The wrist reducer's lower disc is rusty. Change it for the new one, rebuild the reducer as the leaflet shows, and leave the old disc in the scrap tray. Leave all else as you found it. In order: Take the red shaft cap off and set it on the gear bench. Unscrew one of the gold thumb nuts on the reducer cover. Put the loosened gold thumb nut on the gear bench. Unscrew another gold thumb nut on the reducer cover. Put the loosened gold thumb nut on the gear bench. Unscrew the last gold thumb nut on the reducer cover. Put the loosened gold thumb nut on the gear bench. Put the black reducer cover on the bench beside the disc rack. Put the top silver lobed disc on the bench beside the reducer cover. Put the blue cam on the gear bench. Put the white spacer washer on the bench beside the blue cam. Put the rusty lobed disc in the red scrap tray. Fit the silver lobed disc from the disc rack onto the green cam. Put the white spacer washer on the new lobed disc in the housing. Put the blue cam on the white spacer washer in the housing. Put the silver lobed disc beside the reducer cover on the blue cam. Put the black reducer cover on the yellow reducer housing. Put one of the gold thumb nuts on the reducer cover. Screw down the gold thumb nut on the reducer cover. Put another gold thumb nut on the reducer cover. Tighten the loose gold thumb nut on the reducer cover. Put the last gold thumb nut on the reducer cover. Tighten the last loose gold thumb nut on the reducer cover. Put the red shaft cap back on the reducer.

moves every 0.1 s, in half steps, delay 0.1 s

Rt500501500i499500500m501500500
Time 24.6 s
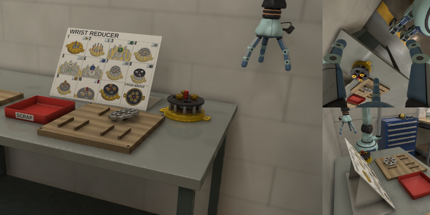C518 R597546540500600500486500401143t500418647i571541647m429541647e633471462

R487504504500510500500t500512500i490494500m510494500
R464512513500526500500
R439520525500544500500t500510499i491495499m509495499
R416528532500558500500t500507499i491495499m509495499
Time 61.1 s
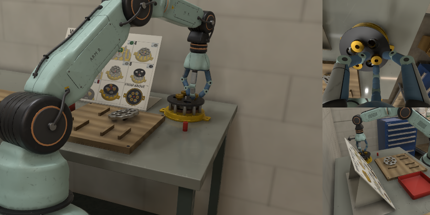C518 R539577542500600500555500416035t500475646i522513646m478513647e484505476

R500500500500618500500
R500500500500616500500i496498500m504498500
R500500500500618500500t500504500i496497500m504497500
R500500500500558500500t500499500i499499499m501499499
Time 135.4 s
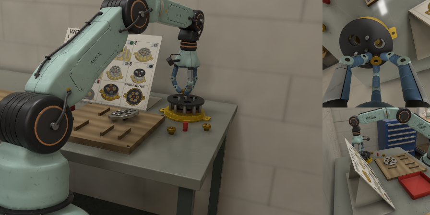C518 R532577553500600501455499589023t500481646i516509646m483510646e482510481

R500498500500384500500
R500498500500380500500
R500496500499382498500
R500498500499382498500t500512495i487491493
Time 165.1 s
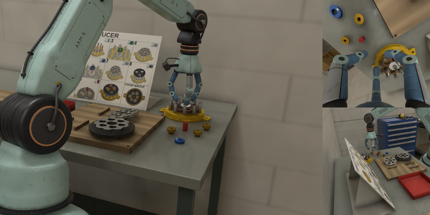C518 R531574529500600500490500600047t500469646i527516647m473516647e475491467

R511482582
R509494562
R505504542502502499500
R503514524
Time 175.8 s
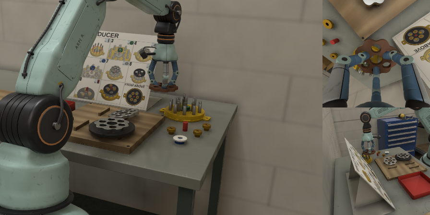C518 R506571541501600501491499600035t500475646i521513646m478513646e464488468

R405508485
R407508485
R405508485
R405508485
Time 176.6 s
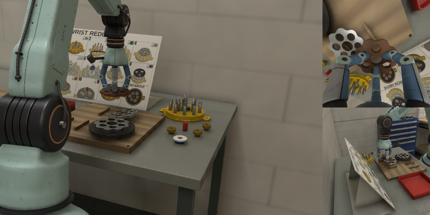C518 R462577534501600501491500600035t500475646i521513646m478513646e448479457

R405508485
R405510485
R405510485
R405508485
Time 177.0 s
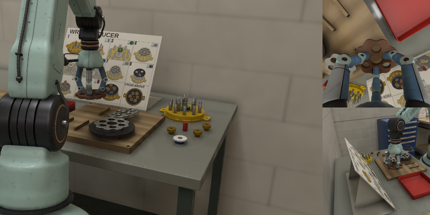C518 R444579532501600500491500600035t500475646i521513646m478513646e443477454

R406508487
R405510485
R405510485
R410508486
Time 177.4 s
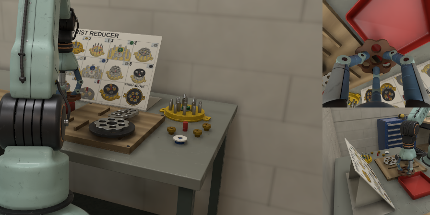C518 R420582528501600500491500600035t500475646i521513646m478513646e438477454

R419508487
R432506490
R454502493
R474500497
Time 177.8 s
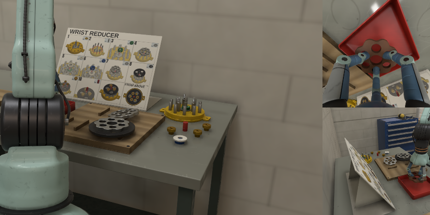C518 R408583526501600500491500600035t500475646i521513646m478513646e434478455

hold
hold
R500498500
hold
R501502502
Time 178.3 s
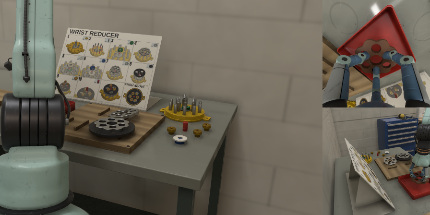C518 R406583526500600500491500600035t500475646i521513646m478513646e434478456

R505514509
R506524513
R505532509
R503532503
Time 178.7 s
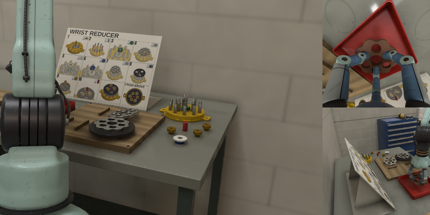C518 R407587528500600500491500600035t500475646i521513646m478513646e433480459

R502522499
R500512500
hold
hold
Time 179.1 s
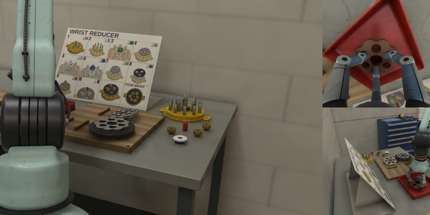C518 R408592529500600500491500600035t500475646i521513646m478513646e433481461

Ri473483484m529484482
hold
R500500500
R500504500
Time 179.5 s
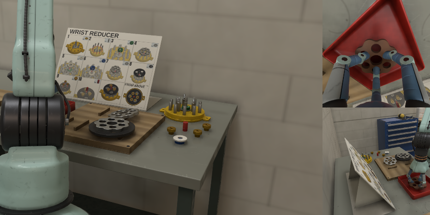C518 R407592529500600500491500600035t500475646i522512646m479513646e433481461

R500508500
R500510500
R500510500
R499508498
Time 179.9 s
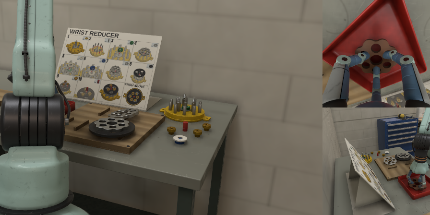C518 R407595529500600500491500600035t500475646i522512646m479513646e432482462

R500498500
R500498500
hold
hold
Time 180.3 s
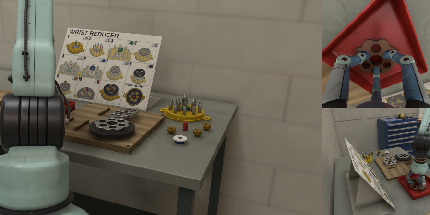C518 R407595529500600500491500600035t500475646i522512646m479513646e432482462

Ri472484483m527483483
hold
R501500498t500519491i477487487m523486487
Rt500507497i491495496m509494496
Rt500499500i501500500m500501500
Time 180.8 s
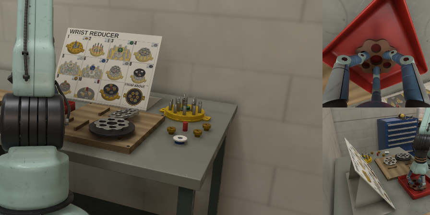C518 R407595528500600500491500600035t500475646i522512646m479513646e432482462

Rt500497500i503501500m498502500
Rt500497500m498502500
hold
hold
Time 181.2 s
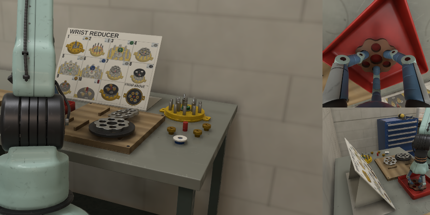C518 R408595528500600500491500600041t500471646i525514646m476515646e432482462

Rt500501500m499500500
Rt500501500
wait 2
R500476500
R500450500
R508440498502498499500t500499500i501501500m499501500
R522446495499496498500
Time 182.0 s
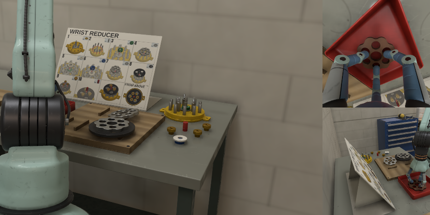C518 R408588528500600501490499600042t500471646i525514646m476515646e434479457

R550464491499490496500m499500500
R576484487498482492500t500499500m499500500
R595494483495478491500
R605498482495478491500i500501500
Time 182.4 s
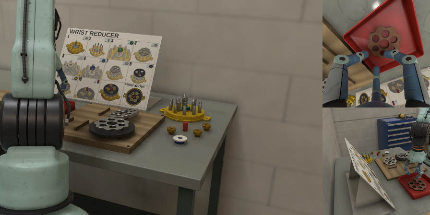C518 R423581525504600499478502598044t500470646i526514646m474515646e438476452

R607498482495478491500
R609498481495476489500
R605498482495476489500
R607498482493476490500
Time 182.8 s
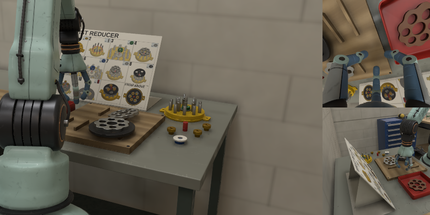C518 R444581522510599498464506593045t500470646i526515646m474515646e442475448

R607498482493478490500
R607500480493478490500
R593500482493480492500
R577498487496484493500
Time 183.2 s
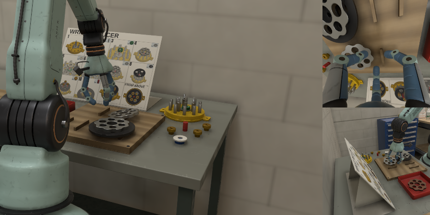C518 R467580517516599495449513585045t500470646i526515646m474515646e445474447

R556500491496488495500
R534502496498492494500
R516500499499496496500
hold
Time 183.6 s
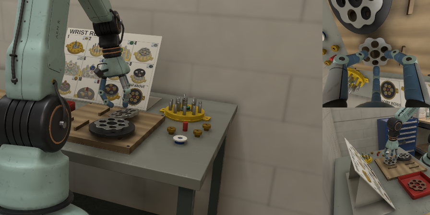C518 R477580515520598494443516581045t500470646i526515646m474515646e446474447

R500500500
hold
hold
hold
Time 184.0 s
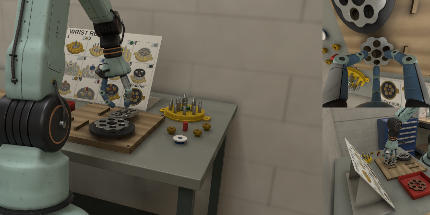C518 R478580515520598494443517581045t500470646i526515646m474515646e446474447

R502512501
R504524501
R504528501
R504528499500502500500
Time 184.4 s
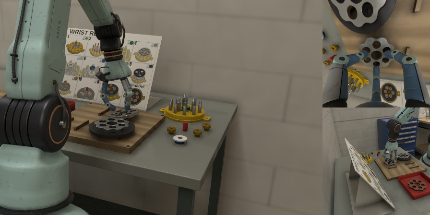C518 R478584516520598494443517581045t500470646i526515646m474515646e447475449

R504524499
R504518499t500504500i497498500m504497500
R504510499
R502504499t500504500i497498500
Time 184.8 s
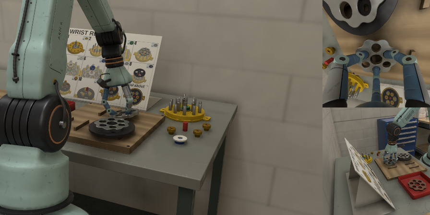C518 R479588515520598494444517581040t500472646i524514646m476514646e447476451

R499504498t500499500i501500500m503498500
Rt500499500m504497500
hold
Rt500509497i489494496m510494496
R500502500t500518493i478488490m520488490
R501492504t500524489i471483484m528484483
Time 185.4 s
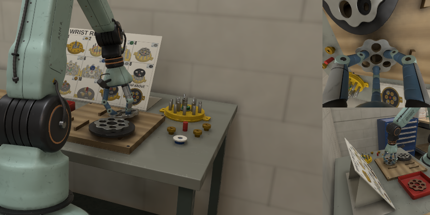C518 R479588515520598494444517581037t500474646i523513646m478513646e447476451

R501476510
R501456510i473484484
R504444505
R515450508501504502500
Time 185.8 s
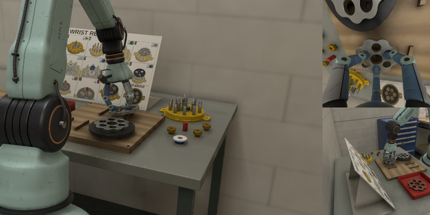C518 R479582517520598494444517581035t500475646i522513646m479513646e447475449

R532464515503508503500
R555478529504514505500
R572486538506520505500
R582488542506524506500
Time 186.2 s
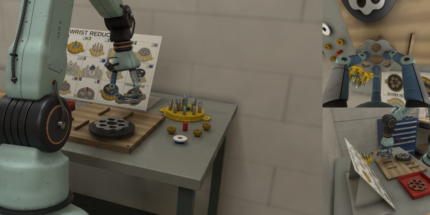C518 R488575522517598494450513586035t500475646i522513646m479513646e451477453

R584488541507522508500
R584488543508522506500
R582490542506524506500
R582488542506524506500
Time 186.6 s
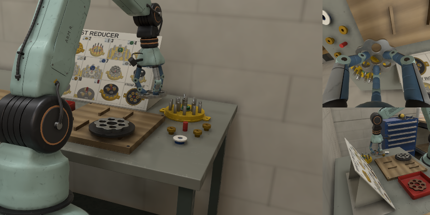C518 R509572532509600497468506595035t500475646i522513646m479513646e461484463

R582488542506522506500
R582488542504522507500
R579492540504522507500
R564500533504518507500
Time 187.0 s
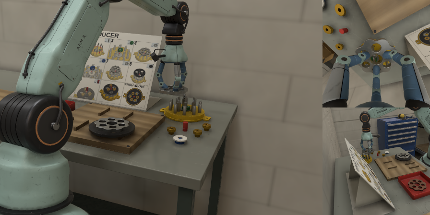C518 R526570541503600499484502599035t500475646i522513646m479513646e474495472

R549508523504514505500
R527516513502508501500
R511520507
hold
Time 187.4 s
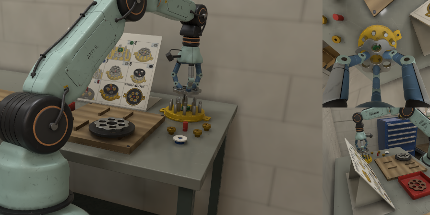C518 R533574544500600500491500600035t500475646i522513646m479512646e480502476

R498502501
hold
hold
R500502500
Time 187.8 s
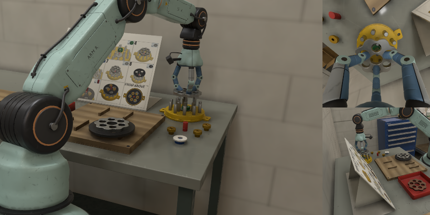C518 R533574545500600500491500600035t500475646i522513646m479512646e480502476

R502510499
R500518500
R500524500
R499520498
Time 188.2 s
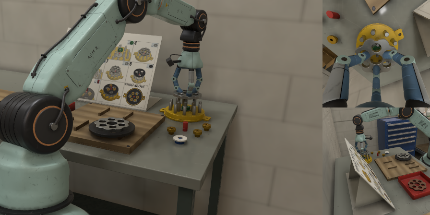C518 R533579545500600500491500600035t500475646i522513646m479512646e480503477

R500512500
R500504500
hold
hold
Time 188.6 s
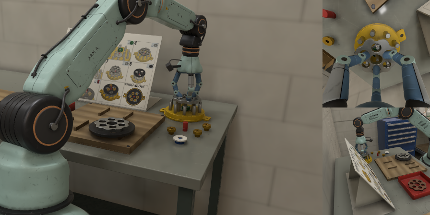C518 R533581545500600501491500600035t500475646i522513646m479512646e481503477

hold
R500498500
R500502500
R500506500
R499508498i472485484
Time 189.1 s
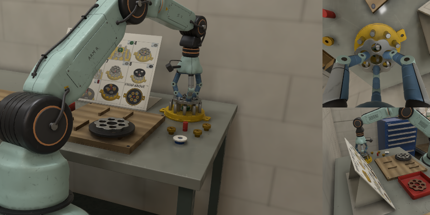C518 R533582545500600500491500600035t500475646i522513646m479512646e481504477

R499508498
R500508500
R500508500
R500508500
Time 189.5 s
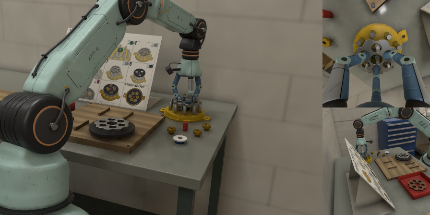C518 R533584545500600501491500600035t500475646i522513646m479512646e481504477

R500508500
R500508500
R500508500
R500508500
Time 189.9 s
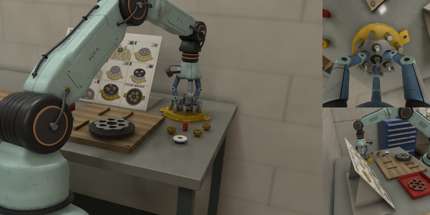C518 R533586545500600501491500600035t500475646i522513646m479512646e481505478

R499508498
R499508498
R500508500
R500508500
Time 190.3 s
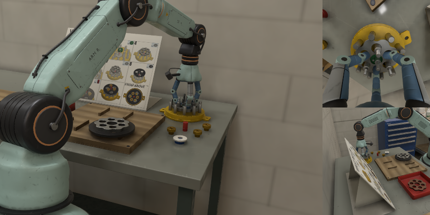C518 R533588545500600500491500600035t500475646i522513646m479512646e481505478

R500506500
hold
hold
R500498500
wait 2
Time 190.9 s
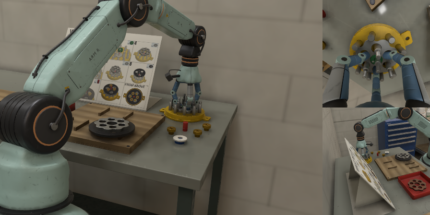C518 R533589545500600501491499600035t500475646i522513646m479512646e481505478

hold
R500500500t500514495i483490492m517490492
Rt500502499i497498499m503498499
Rt500498500i501501500m499501500
Rt500497500i502501500m498501500
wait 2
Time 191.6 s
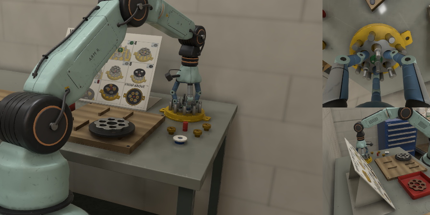C518 R533589545500600501491499600040t500472646i524515646m476514646e481505478

hold
Rt500501500
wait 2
R500476500
R500450500
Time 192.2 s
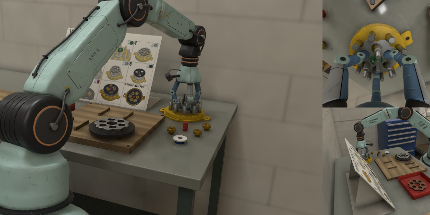C518 R533589545500600500491500600041t500472646i524515646m476514646e481505478

R499430498t500499500m499501500
R499426496t500496500i503502500m496502500
R499440482i504502500
R496470459t500496500m497502500
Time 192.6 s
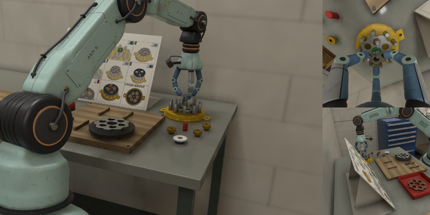C518 R533574544501600501491499600045t500470646i526515646m474515646e479500475

R491498431
R489516409
R485524398
R486526393
